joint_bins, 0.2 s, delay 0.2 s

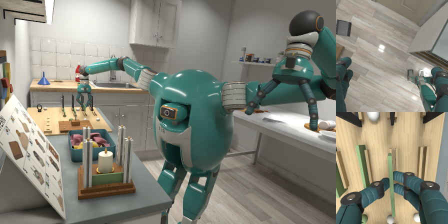R joints 109 134 -131 58 -61 73 -38, 62 -806 78, 0 0 -100, -90 43 0, 0, tips 0 -10 145, 12 8 146, -12 8 146. L joints 117 125 -67 116 -66 100 -67, 325 453 339, 30 0 -95, 0 -100 0, 126, tips 0 75 145, 12 -74 147, -12 -74 147. Torso joints 453. Base. Camera 932 559 451, -78 -58 -23, -61 78 10

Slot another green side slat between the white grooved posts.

117 134 157 165 117 135 165 1 128 128 128 128 128 128 128 128 128 128 128 128 128 128 128 128 255 128 128 128 128 128 128 128 128 128 128 128 128 128
